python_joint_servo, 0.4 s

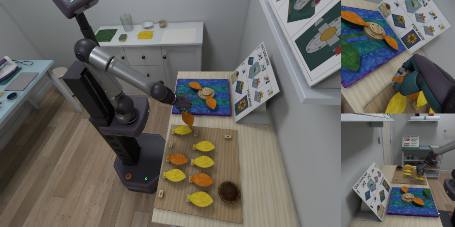R joints 2 -9 -9 129 37 32 -64, 408 6 115, 3 -2 -100, 91 42 2, 4, tips 15 33 124, 16 59 125, 7 45 63, -10 42 56, -22 42 51. Torso joints 555. Base. Camera 514 -606 883, -18 60 -78, 98 16 -11
arm.servo_j([0.039, -0.152, -0.156, 2.249, 0.654, 0.565, -1.122])
arm.gripper.move(0.004)
arm.move_thumb(0.015, 0.033, 0.124)
arm.move_index(0.016, 0.059, 0.125)
arm.move_middle(0.007, 0.045, 0.063)
arm.move_ring(-0.010, 0.042, 0.056)
arm.move_little(-0.022, 0.042, 0.051)
torso.move(0.555)
base.move(0.000, 0.000, 0.000)

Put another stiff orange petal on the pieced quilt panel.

arm.servo_j([0.279, -0.160, 0.393, 2.249, 0.016, 0.362, 0.000])
arm.gripper.move(0.000)
arm.move_thumb(0.016, 0.047, 0.119)
arm.move_index(0.018, 0.046, 0.121)
arm.move_ring(-0.011, 0.042, 0.056)
